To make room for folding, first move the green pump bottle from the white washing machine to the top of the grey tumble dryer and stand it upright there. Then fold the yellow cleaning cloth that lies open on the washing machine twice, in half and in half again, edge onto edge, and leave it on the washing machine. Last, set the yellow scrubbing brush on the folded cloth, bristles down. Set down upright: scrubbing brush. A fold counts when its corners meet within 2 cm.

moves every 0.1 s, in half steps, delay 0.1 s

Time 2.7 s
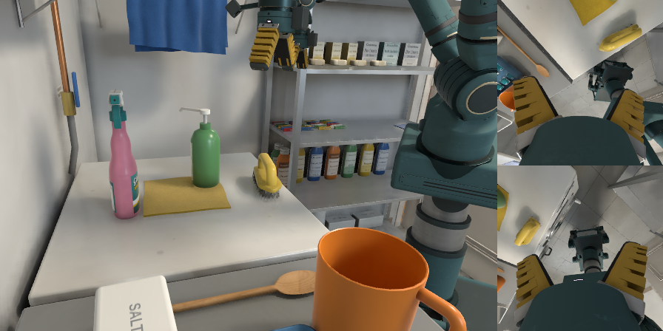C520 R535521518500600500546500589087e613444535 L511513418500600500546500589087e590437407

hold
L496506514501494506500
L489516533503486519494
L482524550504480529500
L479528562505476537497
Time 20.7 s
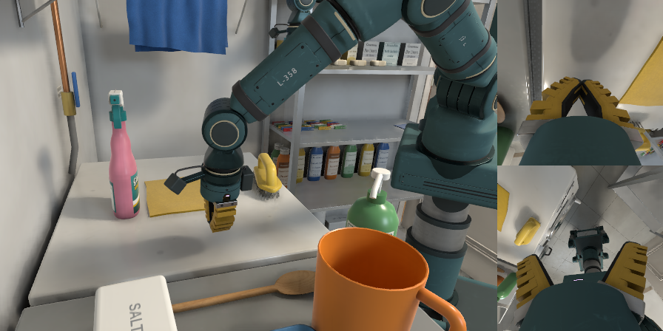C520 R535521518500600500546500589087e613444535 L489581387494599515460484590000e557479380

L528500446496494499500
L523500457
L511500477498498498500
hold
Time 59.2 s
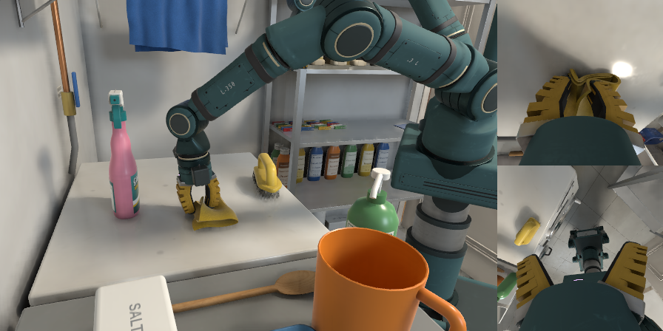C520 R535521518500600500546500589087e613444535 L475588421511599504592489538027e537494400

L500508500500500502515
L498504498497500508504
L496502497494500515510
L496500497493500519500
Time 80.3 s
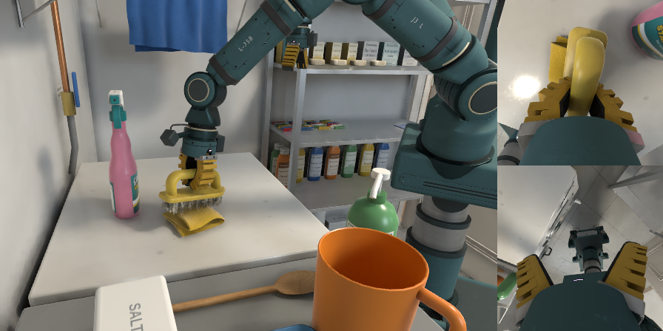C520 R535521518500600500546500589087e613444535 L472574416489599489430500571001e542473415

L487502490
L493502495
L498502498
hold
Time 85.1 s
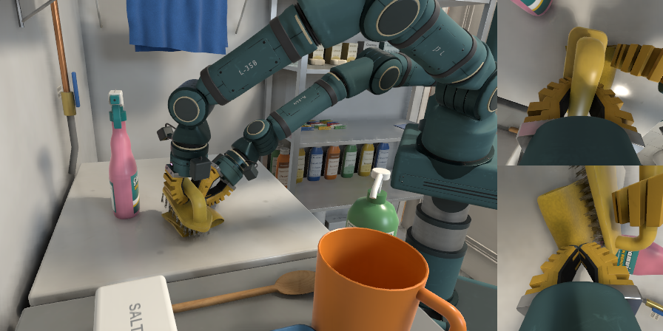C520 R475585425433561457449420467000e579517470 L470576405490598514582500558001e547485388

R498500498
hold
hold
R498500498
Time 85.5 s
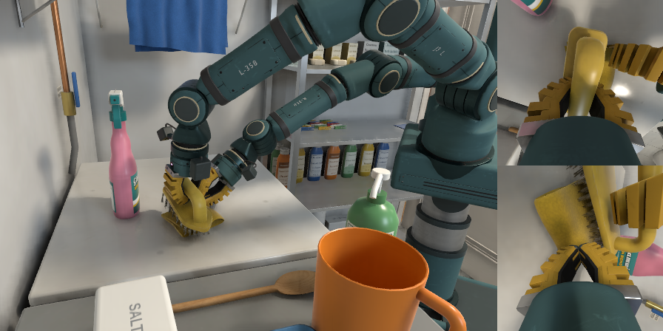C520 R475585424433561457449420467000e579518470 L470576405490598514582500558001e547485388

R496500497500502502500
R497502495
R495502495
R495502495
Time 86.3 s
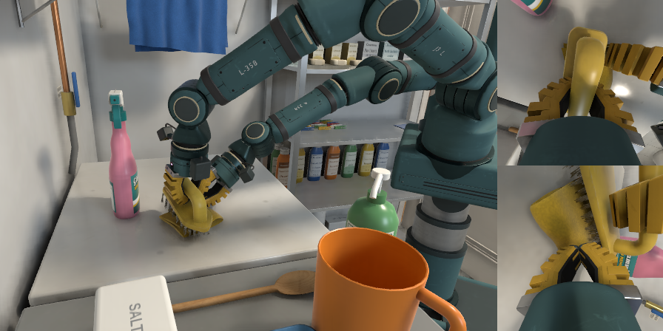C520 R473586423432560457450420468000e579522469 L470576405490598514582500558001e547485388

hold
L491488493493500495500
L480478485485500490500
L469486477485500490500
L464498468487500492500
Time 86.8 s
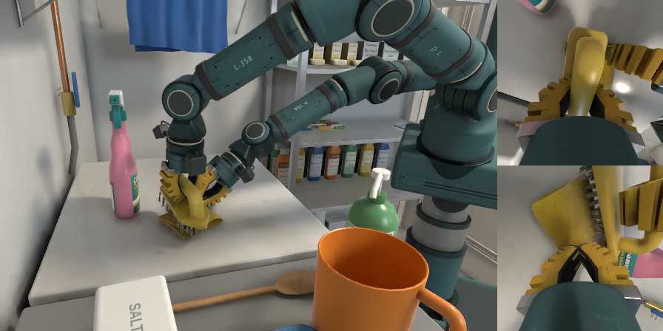C520 R473586423432560457450420468000e579522469 L467573403495600508582500558001e544487392

L463504462489500492500
L466504469491500495500
L482502483494500497500
hold
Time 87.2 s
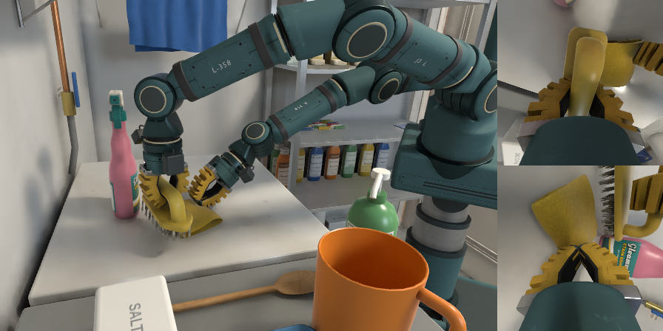C520 R473586423432560457450420468000e579522469 L460574396500600501582499558001e539495395

L500498498
hold
L500502500
L502504502
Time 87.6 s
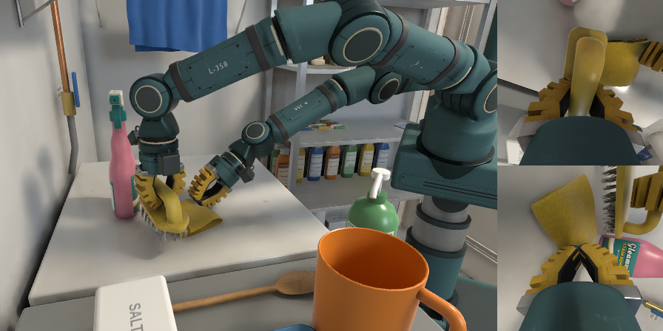C520 R473586423432560457450420468000e579522469 L460574395500600500582500558001e539495395

R500500500 L504508503
L504510503
L502510500
L500508500
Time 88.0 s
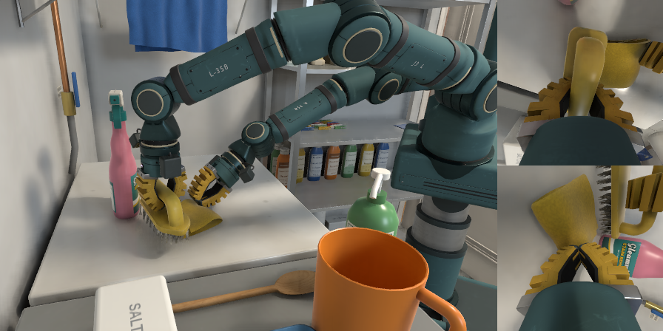C520 R473586423432560457450420468000e579522469 L460576396500600500582500558001e539496395

L500506500
L500504500
L500504500
hold
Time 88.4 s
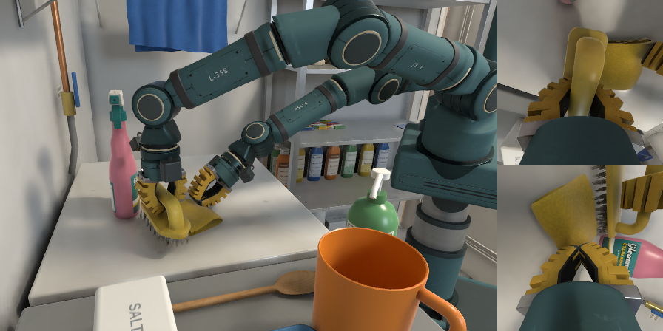C520 R473586423432560457450420468000e579522469 L461577396500600500582500558001e539496395

L500502500
hold
L500502500
L500502500
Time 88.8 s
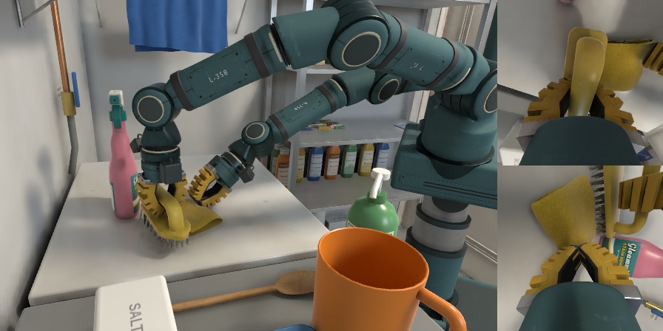C520 R473586423432560457450420468000e579522469 L461578396500600500582500558001e538497395

hold
L500502500
hold
L500502500
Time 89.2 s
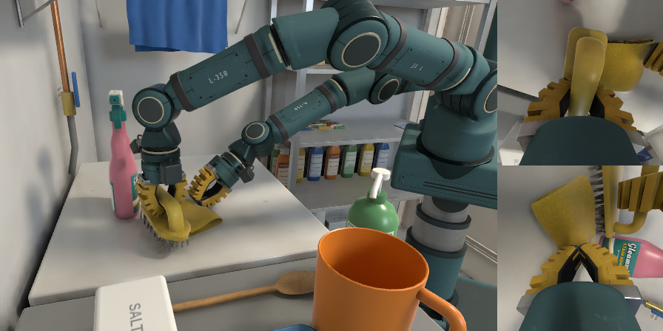C520 R473586423432560457450420468000e579522469 L461578396500600500582500558001e538497395

L500502500
hold
L500502500
hold
L500502500
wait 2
R496500497
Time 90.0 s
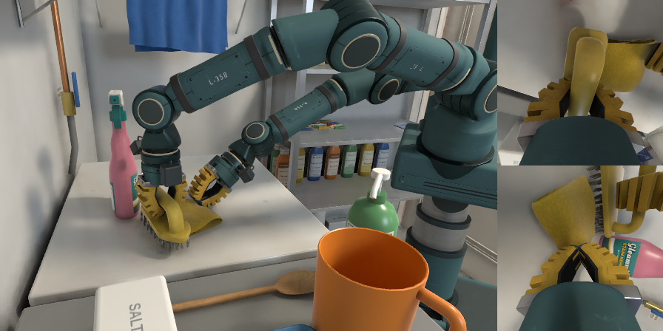C520 R473586423432560457450420468000e579522469 L461579396500600500582500558001e538497395

R493500495
R493500493
R493498493
R495500493
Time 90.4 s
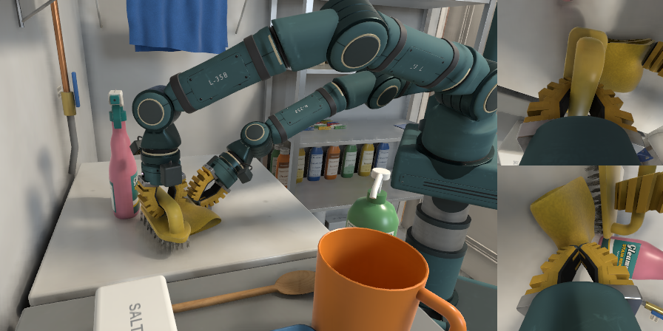C520 R472586422432560457450420467000e580527469 L461579396500600500582500558001e538497395

R495500493
R497502495
hold
hold
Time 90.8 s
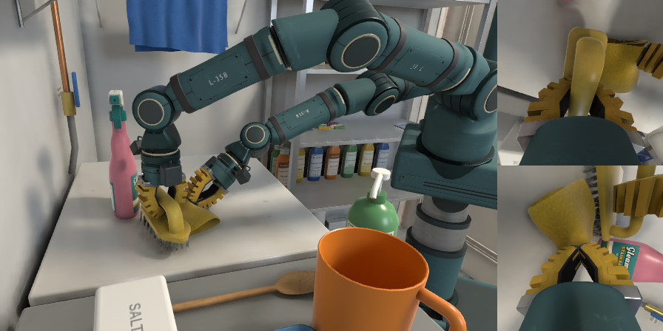C520 R471586421432560457450420467000e580530470 L461579396500600500582500558001e538497395

hold
R499498508497500504500 L502500502498498500500
R504498511495500505500
R508498511495500507500
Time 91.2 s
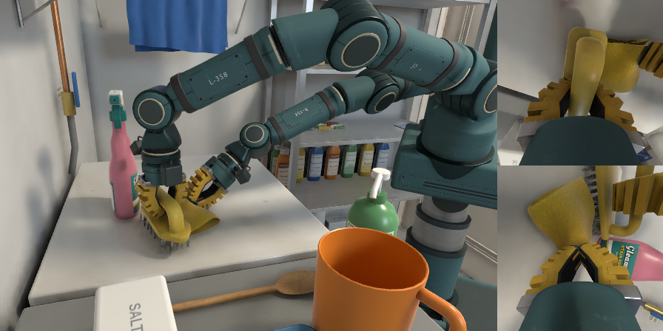C520 R472585422431558456451418469000e579526470 L461579396500600500581500558001e538497396

R509500509495500507500 L500498500
R509500509497498506500e492470511 L500492500
R509500509497498506500e500478498 L500484502
Re501490496 L503478505498500500500
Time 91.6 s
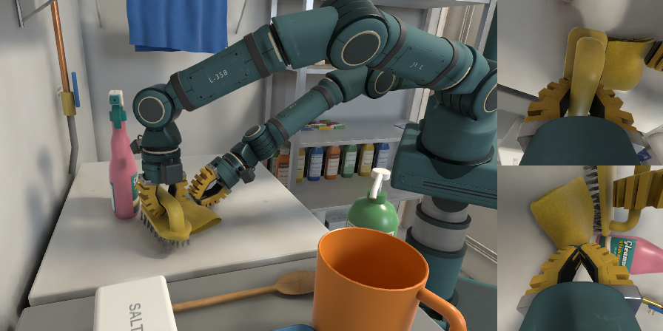C520 R473585424429553454455415472000e578519472 L461577396500600500581500558001e538496396

L505478509496500497500
L510484516
L513492520498500498500
L514502516
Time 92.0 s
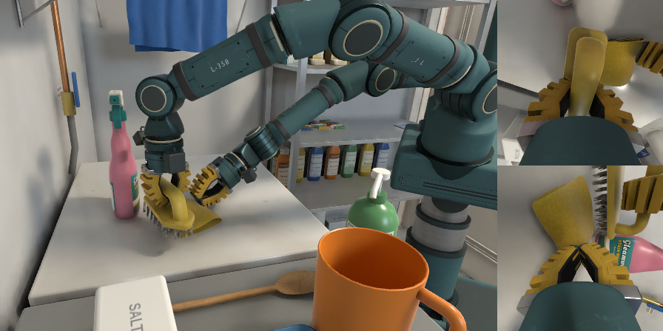C520 R474585424429553454456415472000e578518472 L463574399501600498581500558001e539492397

L508510511
L503514505
L502512502
L502506500
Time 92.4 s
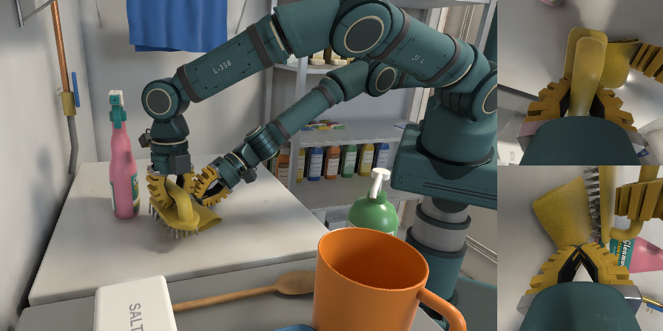C520 R474585424429553454456415472000e578518472 L464577401502600498581500558001e539492397

hold
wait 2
R500498500
Re500498502 L500498500e503506494
Re500500502 Le505510495
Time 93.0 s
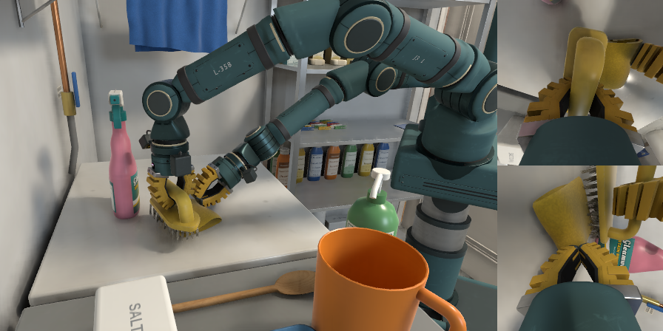C520 R474585424429553454456415472000e578518472 L464577401502600498581500558001e540492396

Re500500502 Le506512499
Re502500502 Le506512501
Re502502502 Le506514501
Re502502502 Le508516503
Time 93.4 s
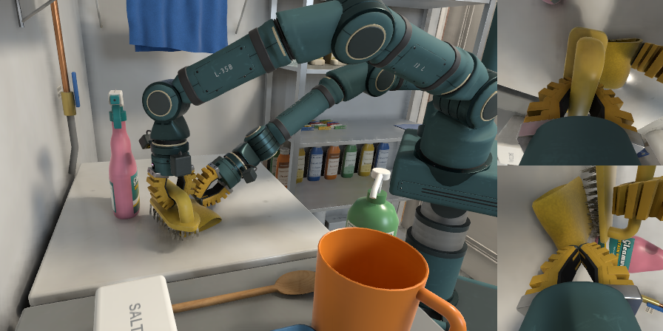C520 R474585424428553454456415472000e578519473 L464577401502600498581500558001e541495396

Re501504504 Le508518503
Re501506504 Le508520501
Re503506507 Le508520501
Re503508507 Le508520503
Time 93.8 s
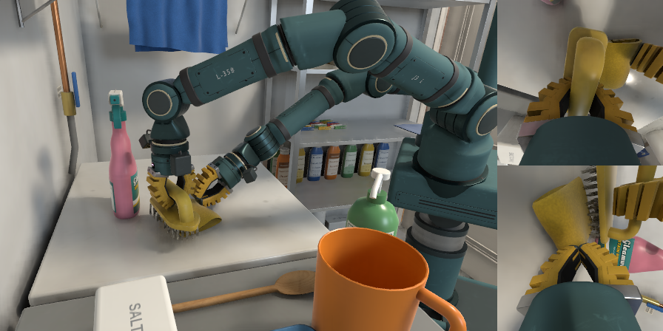C520 R474585424428552454456415472000e578520474 L464577401502600498581500558001e543499396

Re503510507 Le508522503
Re503510505 L500502500e506522503
R500500500e504508503 Le506518503
Re504508501 Le504514501
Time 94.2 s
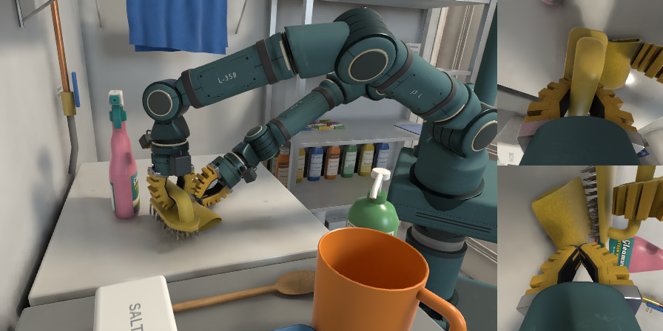C520 R474585424428553454456415472000e579522475 L464577401502600498581500558001e544504397

R500502500
R500502500
hold
hold
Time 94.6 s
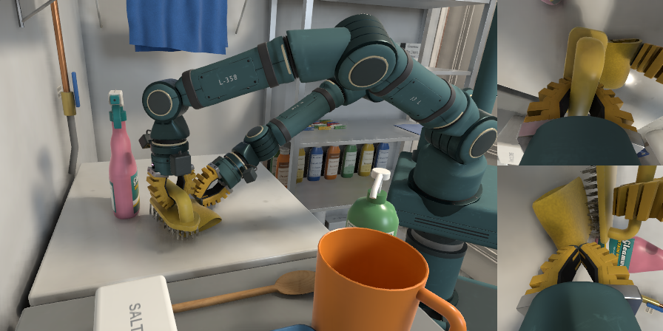C520 R474585424428553454456415472000e579523475 L464577401502600498581500558001e544505397

hold
L500504500
L500506500
hold
hold
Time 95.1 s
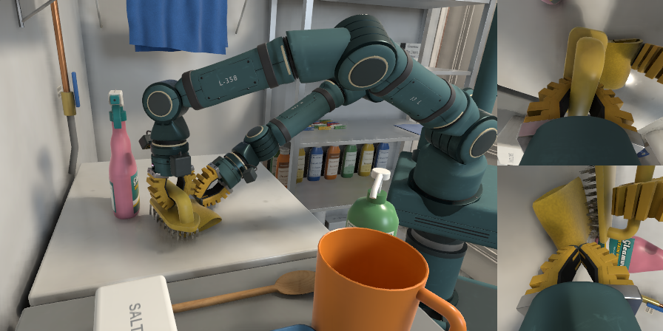C520 R474585424428553454456415472000e579523475 L464577401502600498581500558001e544505397

hold
R494498497
R491496495
R489496492502500498500
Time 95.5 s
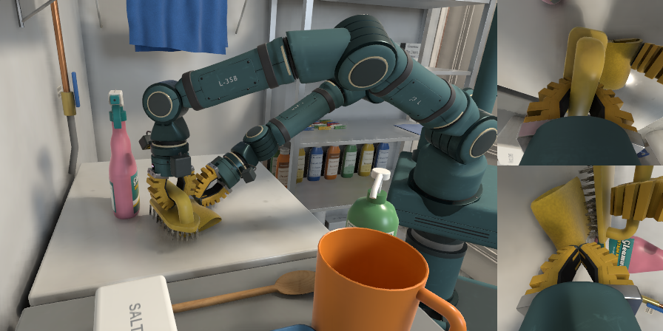C520 R473585424429553454456415472000e579524474 L464577401502600498581500558001e544505397

R487496492
R489500490500500500500
R491502493
R493506495
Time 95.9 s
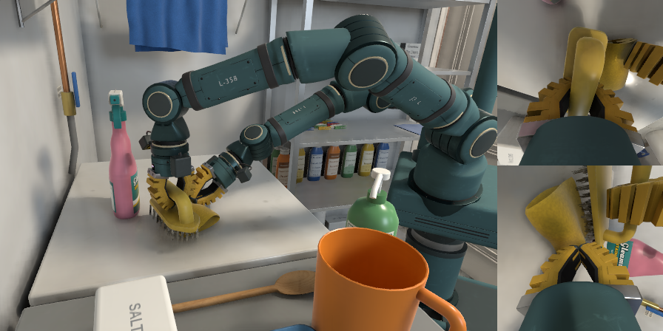C520 R470585422429553454455415471000e580529471 L464577401502600498581500558001e544505397

R493506495
R495508495
R496508497
hold
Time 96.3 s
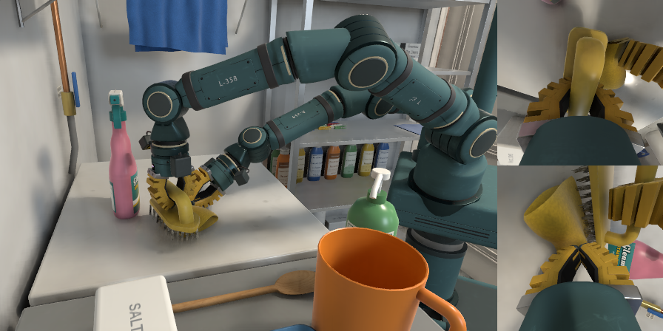C520 R469586421429553454455415471000e580532470 L464577401502600498581500558001e544505397

R498506500
hold
R500506500
hold
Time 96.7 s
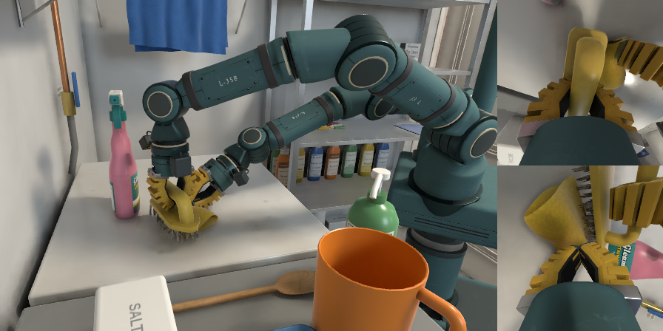C520 R469586422429553454455415471000e580533470 L464577401502600498581500558001e544505397

hold
L498494500
L498484500
L500474500
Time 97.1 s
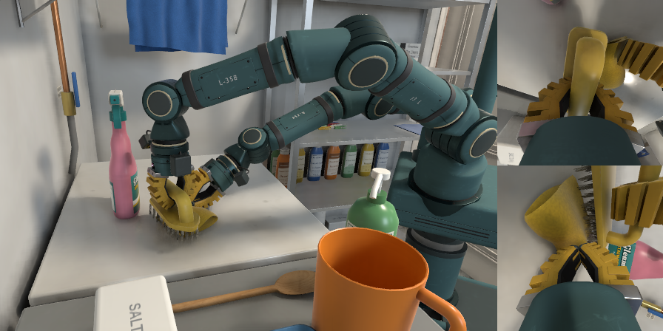C520 R469586421429553454455415471000e579533470 L464576401502600498581500558001e544504397

L500470500
L500478500
hold
hold
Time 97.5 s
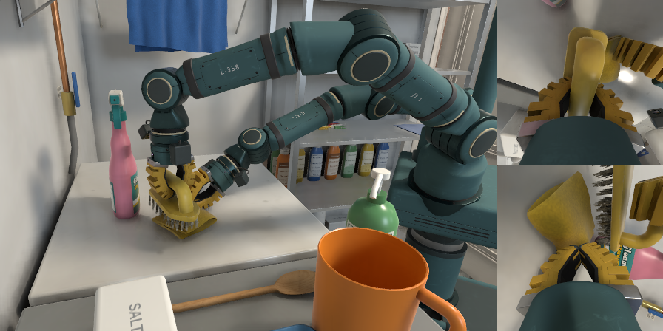C520 R469586421429553454455415471000e579533470 L464572401502600498581500558001e545503398

hold
L507500507
L512498514
L514498516
L510502514
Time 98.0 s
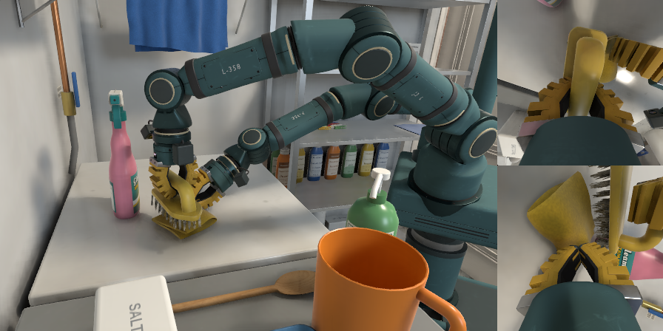C520 R469586421429553454455415471000e579533470 L466572403502600497581500558001e546500398

L505510507
L500514502
L500514500
L500512500
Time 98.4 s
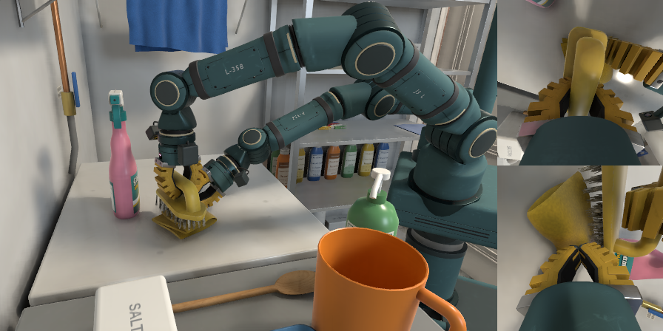C520 R469586421429553454455415471000e579533470 L467574404502600498581500558001e546501398

L500510500
L500508500
L500504500
hold
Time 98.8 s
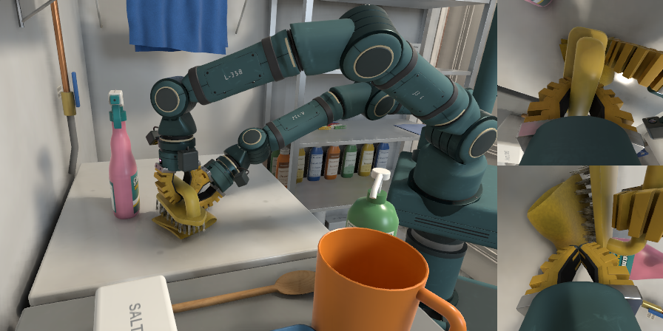C520 R469586421429553454455415471000e579533470 L467576404502600498581500558001e546501397

hold
L500502498
L503504496
L505506493
L508504489
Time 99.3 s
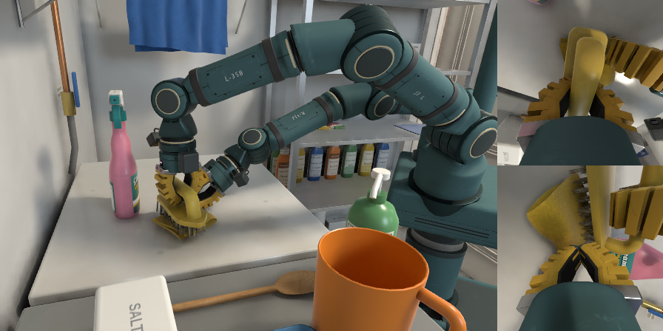C520 R469586421429553454455415471000e579533470 L467577403502600498581500558001e546501397

L508504487
L510502485
L510502487
L508502489
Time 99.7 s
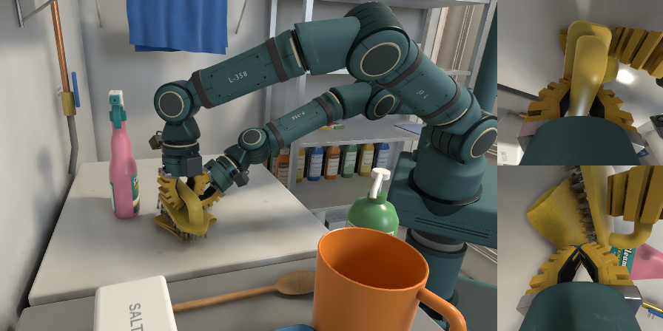C520 R469586421429553454455415471000e579533470 L469577400502600498581500558001e548500395

hold
hold
hold
L498486500496500499500
